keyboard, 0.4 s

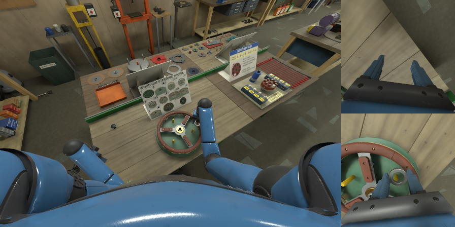R 199 746 411, 1 100 0, 93 -1 -36, 45. L -444 744 160, 0 100 0, -93 0 38, 71. Base. Camera 848, 0 83 55, 100 0 0

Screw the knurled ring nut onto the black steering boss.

R> a84 s23 q14 x10
